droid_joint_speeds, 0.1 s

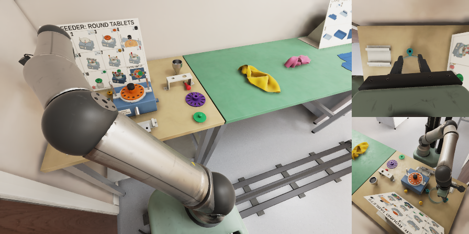R joints 112 -39 123 72 52 82 -83, 501 415 100, -3 34 -94, 100 9 0, 40. Torso joints 330. Base. Camera 5 128 485, 59 -18 -79, -29 -96 0

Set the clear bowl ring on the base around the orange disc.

[0.01, -0.02, 0.01, 0.00, 0.01, -0.01, 0.00, 0.64, 0.000, 0.000, 0.000, 0.00]
